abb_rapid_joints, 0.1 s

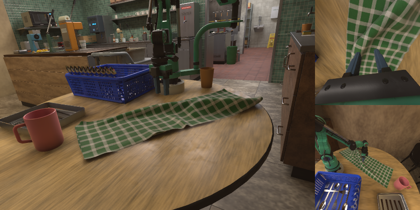R joints 22 9 133 0 91 34, 255 -102 86, -1 1 -100, 83 56 -1, 30. Camera 868 -243 278, -91 18 -36, 22 97 -8
MoveAbsJ [21.8,8.8,133.0,0.1,90.7,34.2], vmax, fine, tool0;
g_MoveTo 30.0;

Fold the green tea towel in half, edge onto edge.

MoveAbsJ [12.0,4.6,136.1,1.0,91.3,39.9], vmax, fine, tool0;
